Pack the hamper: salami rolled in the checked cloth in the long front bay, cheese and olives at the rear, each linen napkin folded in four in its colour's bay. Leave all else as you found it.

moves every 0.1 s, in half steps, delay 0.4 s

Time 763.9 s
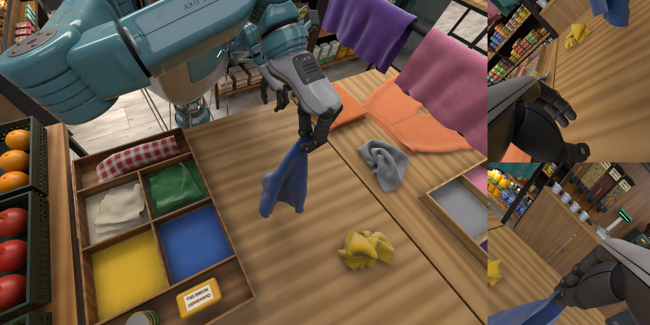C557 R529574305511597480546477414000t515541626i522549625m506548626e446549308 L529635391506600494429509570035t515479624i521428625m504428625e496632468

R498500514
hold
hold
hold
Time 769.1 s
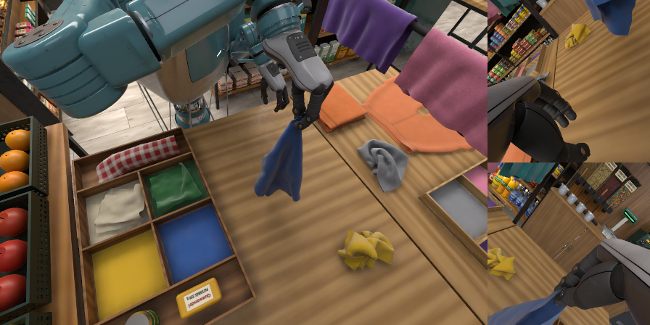C557 R528573315510598482549479415000t515541626i522549625m506548626e449547309 L529635391506600494429509570035t515479624i521428625m504428625e496632468

hold
hold
hold
hold
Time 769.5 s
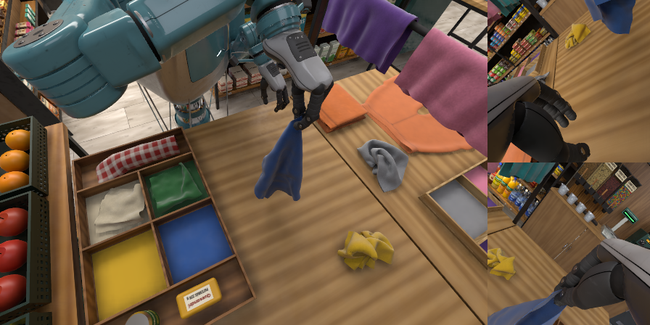C557 R528573315510598482549479415000t515541626i522549625m506548626e449547309 L529635391506600494429509570035t515479624i521428625m504428625e496632468

hold
hold
hold
R505500502502504499500
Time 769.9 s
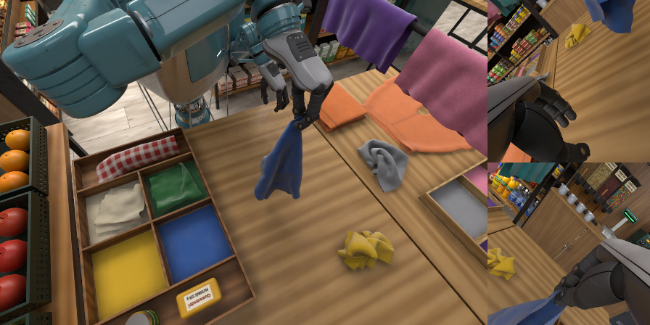C557 R528573315510598482549479415000t515541626i522549625m506548626e449547309 L529635391506600494429509570035t515479624i521428625m504428625e496632468

R509498504502510499500
R514498506504516498500
R520498508504520495500e532484513
R520498508506520495500e531476516
R520496508504520495500e526470516
R520498508504522495500e530472518
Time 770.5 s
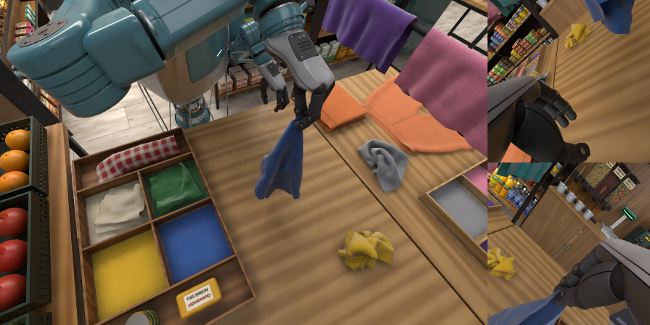C557 R529573316510598483544480412000t515541626i522549625m506548626e453546310 L529635391506600494429509570035t515479624i521428625m504428625e496632468

R520496508506522495500e531474520
R520496508506522495500e528474519
R518496509504520495500e525472523
R518498509504520495500e525472523 L500502500
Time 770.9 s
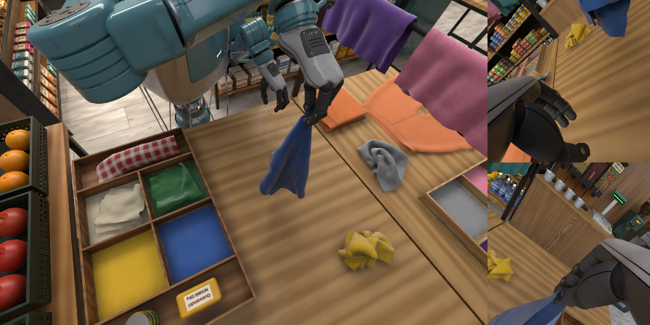C557 R534573318511598485530482406000t515541626i522549625m506548626e459541313 L529635391506600494429509570035t515479624i521428625m504428625e496632468

R520498508507522496500e526474525
R520496508506522495500e527474526
R520498508504522495500m499490494e528476528
R520498508504520495500e526474529
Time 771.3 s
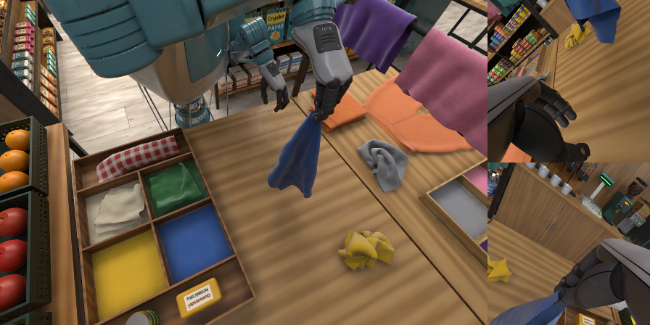C557 R538572320512598487514485402000t515541626i522549625m506548626e465535318 L529635391506600494429509570035t515479624i521428625m504428625e496632468

R520498508504520495500e526478529
R520498508506522495500e526482529
R520498508506520495500e527482531
R515498508504516495500e520484526
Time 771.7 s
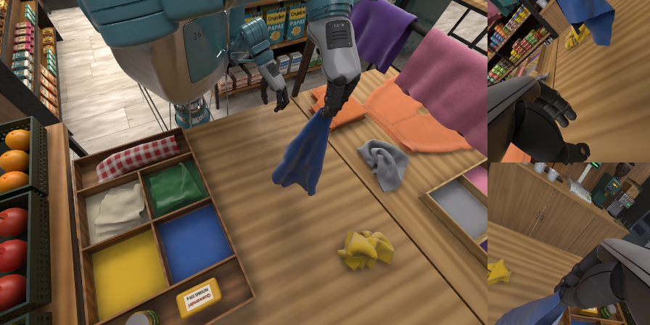C557 R542572321513598489499489401000t515541626i522549625m505547626e469531322 L529635391506600494429509570035t515479624i521428625m504428625e496632468

R512498505503512496500e516492519
Re508492511
R500500500500502500500
hold
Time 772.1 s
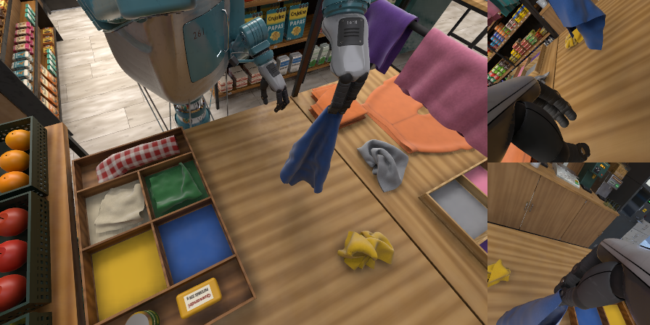C557 R546571323515598491483493402000t515541626i522549625m504546626e474527328 L529635391506600494429509570035t515479624i521428625m504428625e496632468

R500500500
hold
hold
hold
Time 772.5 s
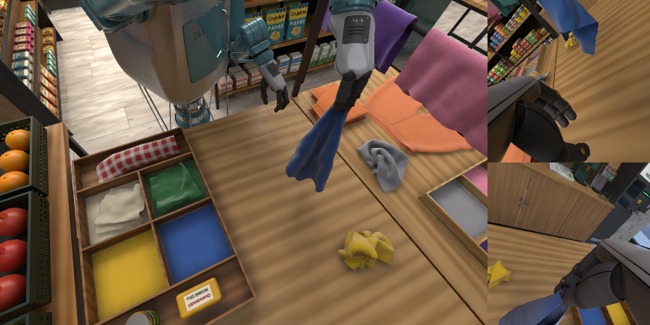C557 R548571324516598491477495403000t515541626i522549625m504546626e476525331 L529635391506600494429509570035t515479624i521428625m504428625e496632468

hold
hold
hold
hold
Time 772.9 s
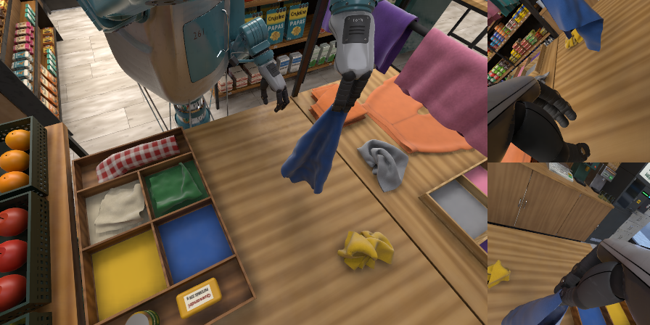C557 R548571324516598491477495403000t515541626i522549625m504546626e476525331 L529635391506600494429509570035t515479624i521428625m504428625e496632468

hold
hold
hold
R497506499
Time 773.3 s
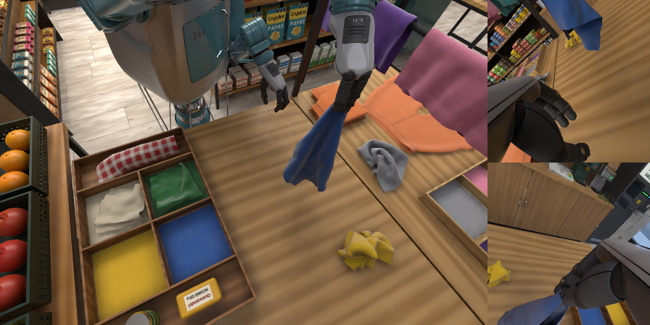C557 R548571324516598491477495403000t515541626i522549625m504546626e476525331 L529635391506600494429509570035t515479624i521428625m504428625e496632468

R494514501
R489524501499502498500
R486528503501502497500
R484530504501502497500
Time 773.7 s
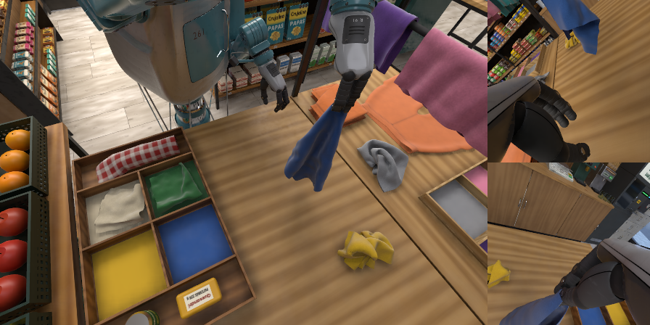C557 R548571324516598491477495403000t515541626i522549625m504546626e476525331 L529635391506600494429509570035t515479624i521428625m504428625e496632468

R484530504501504497500
R484532504
R483530502499502498500
R481528503
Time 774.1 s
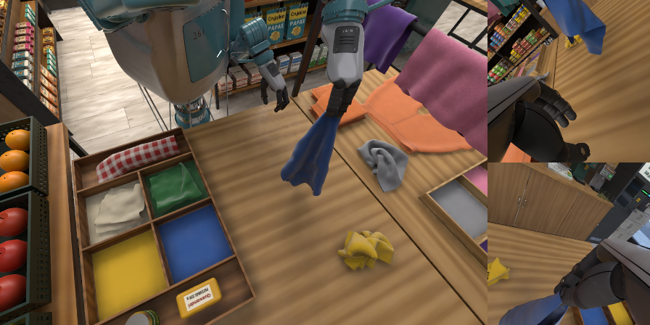C557 R546576324517598491476495403000t515541626i522549625m504546626e475527329 L529635391506600494429509570035t515479624i521428625m504428625e496632468

R482528505502502499500
R482528505
R482528505502500499500
R479528504
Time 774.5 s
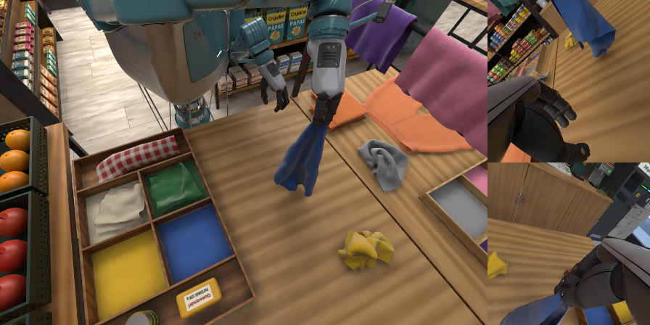C557 R542583325518598490475495403000t515541626i522549625m504546626e473530325 L529635391506600494429509570035t515479624i521428625m504428625e496632468

R479528504502500499500
R480528506
R479528507502500499500e488504490
R478526505501500497500
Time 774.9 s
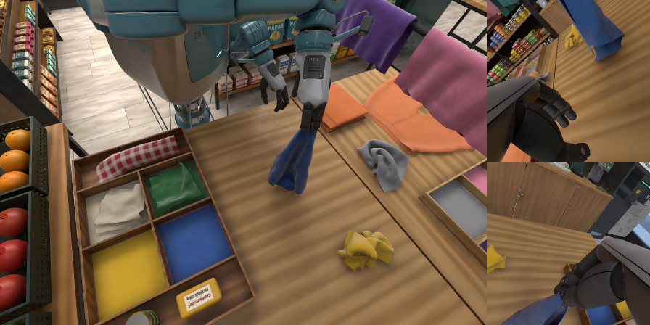C557 R538588326519598491474496404000t515541626i522549625m504546626e471532323 L529635391506600494429509570035t515479624i521428625m504428625e496632468

R478524505
R478526505502500499500
R479526507
R477526508502500499500
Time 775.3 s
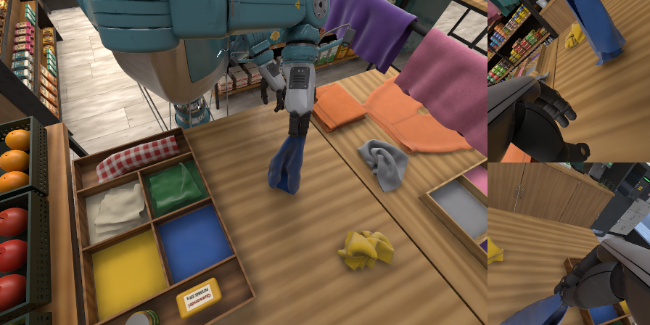C557 R533595327520598492474497403000t515541626i522549625m504546626e468534320 L529635391506600494429509570035t515479624i521428625m504428625e496632468

R477526508
R476524506502502499500
R474524507502502499500
R474524507502500499500
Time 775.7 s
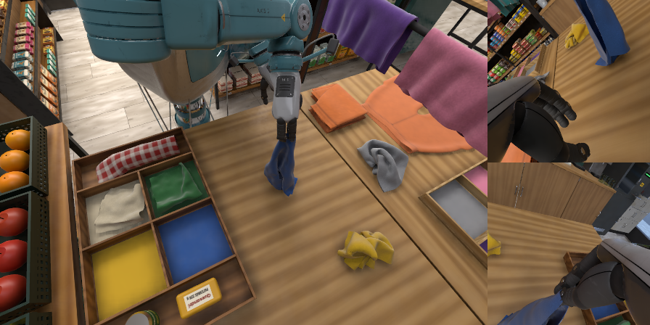C557 R529600328521597492474498403000t515541626i522549625m504546626e467536319 L529635391506600494429509570035t515479624i521428625m504428625e496632468

R475524508
R480518506
R485514506502500499500
hold
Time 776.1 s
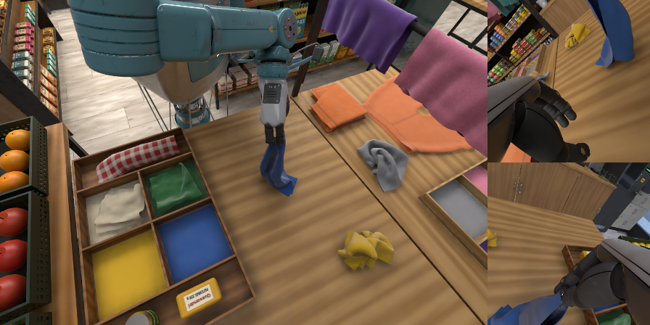C557 R523606330522597493474499404000t515541626i522549625m504546626e464539316 L529635391506600494429509570035t515479624i521428625m504428625e496632468

R498502501
hold
hold
hold
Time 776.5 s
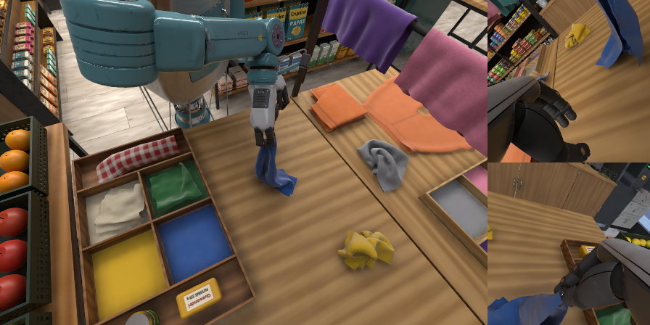C557 R519610331523597494474500403000t515541626i522549625m504546626e462541315 L529635391506600494429509570035t515479624i521428625m504428625e496632468

hold
hold
hold
hold
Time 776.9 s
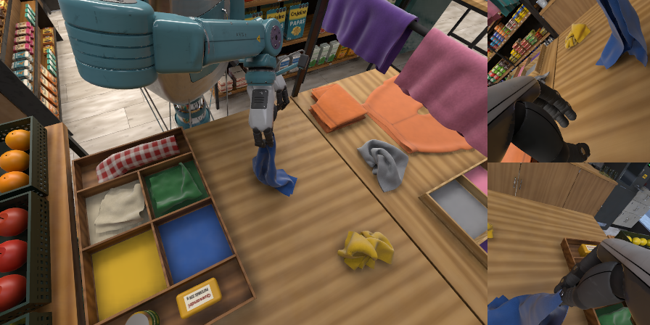C557 R519610331523597494474500403000t515541626i522549625m504546626e462541315 L529635391506600494429509570035t515479624i521428625m504428625e496632468

hold
hold
hold
hold
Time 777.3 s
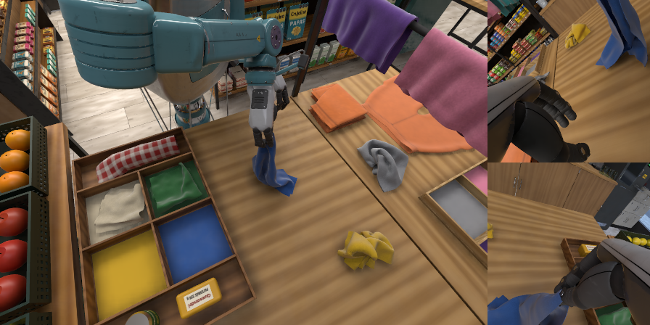C557 R519610331523597494474500403000t515541626i522549625m504546626e462541315 L529635391506600494429509570035t515479624i521428625m504428625e496632468

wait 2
R496504500500496500500e495494498
R491508500498490501500
R486510503499484503500
R484512504500482504500
R483514502500480504500
R481516503500478504500
R481516503500478504500
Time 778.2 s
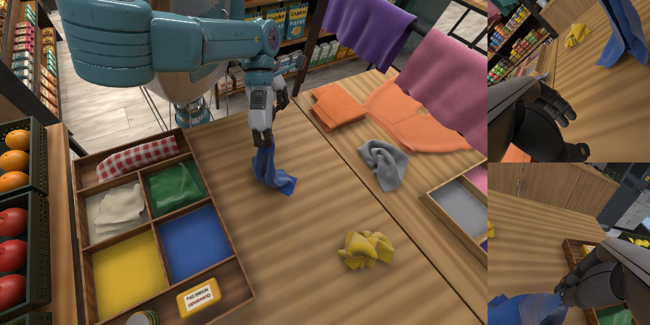C557 R518611331523597495479500402000t515541626i522549625m504546626e461541314 L529635391506600494429509570035t515479624i521428625m504428625e496632468

R481516503500478504500
R481516503500478504500
R481516503500478504500
R482516505500478504500
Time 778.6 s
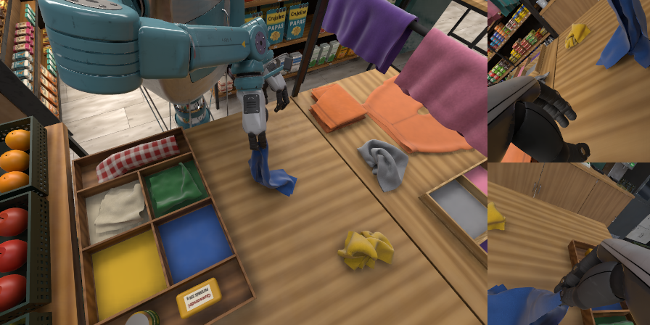C557 R514613332520598498493499400000t515541626i522549625m504547626e457542312 L529635391506600494429509570035t515479624i521428625m504428625e496632468

R483514502500480504500
R486512503500484504500
R489510501502488504500
R496504502501492502500
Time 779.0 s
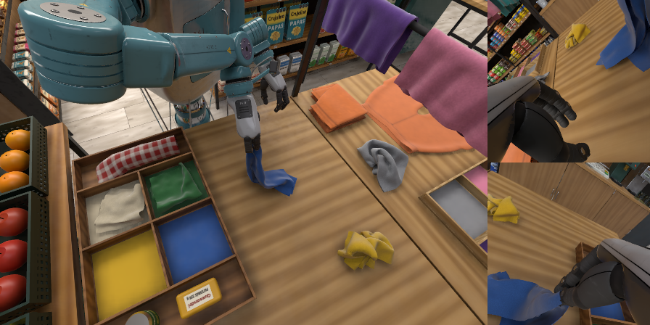C557 R510617333517599501511499401000t515541626i522549625m504547626e451544310 L529635391506600494429509570035t515479624i521428625m504428625e496632468

R498500501
hold
hold
hold
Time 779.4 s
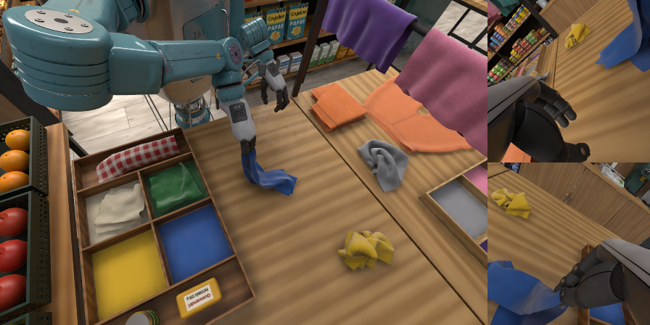C557 R507620333514599503522500402000t514541626i522549625m504547626e448545309 L529635391506600494429509570035t515479624i521428625m504428625e496632468

R500502500
L500502500
R502502499e503496501 Le496488509
Re505488504 Le493476517
Re505482506 Le493468522
Re505482506 Le493468522
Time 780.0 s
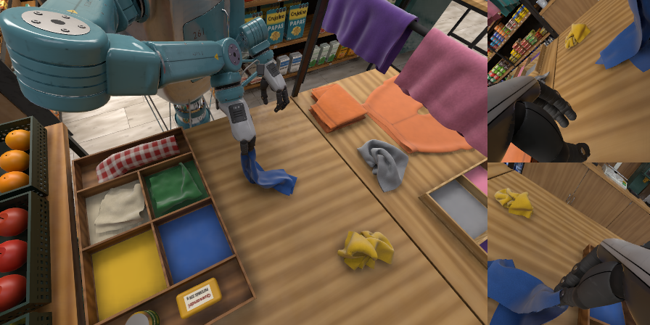C557 R507620333514599503523500403000t514541626i522549625m504547626e448545309 L529635391506600494429509570035t515479624i521428625m504428625e496632468

Re505482506 Le493468522
R500500500e504484507 L500500500e494468519
Re503486505 Le494474514
R498498501
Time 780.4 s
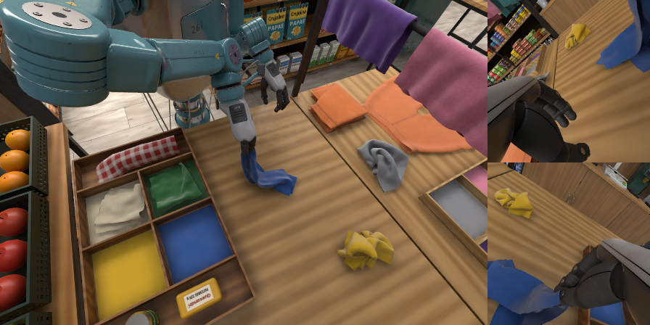C557 R507620333514599503522500403000t514541626i522549625m504547626e449541310 L529635391506600494429509570035t515479624i521428625m504428625e494626472

R500498500e501496502 Le499492503
hold
hold
hold
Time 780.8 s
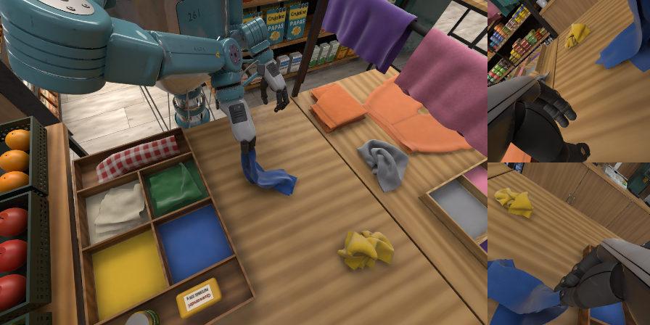C557 R507620333514599503522500403000t514541626i522549625m504547626e450539311 L529635391506600494429509570035t515479624i521428625m504428625e493621475

R500500500
hold
hold
R503500501 L503498501 B500500499
